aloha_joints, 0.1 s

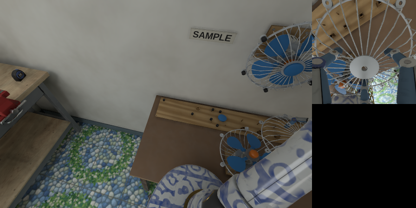R joints 39 33 -11 86 7 61 100, 414 -375 975, 0 -1 -100, -88 -48 0, 110, tips 0 -65 147, 53 32 147, -53 32 147. Torso joints 529. Base. Camera 14 168 1547, 61 14 -78, 23 -97 0
[0.680, 0.580, -0.194, 1.507, 0.121, 1.058, 1.744, 0.77, 0.000, -0.065, 0.147, 0.053, 0.032, 0.147, -0.053, 0.032, 0.147, 0.529, 0.000, 0.000, 0.000]

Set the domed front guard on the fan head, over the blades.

[0.619, 0.446, -0.205, 1.731, 0.107, 0.979, 1.781, 0.79, 0.000, -0.065, 0.148, 0.054, 0.031, 0.147, -0.054, 0.031, 0.147, 0.529, 0.000, 0.000, 0.000]
